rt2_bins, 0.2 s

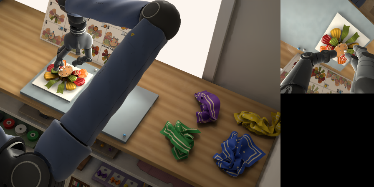R 695 33 111, 0 0 -100, -50 87 0, 43, tips 0 16 158, 15 91 177, -15 71 178. Camera -436 -730 1416, 63 27 -73, 47 -88 8

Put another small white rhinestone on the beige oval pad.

0 138 119 127 128 128 124 183 128 128 128 128 128 128 128 128 128
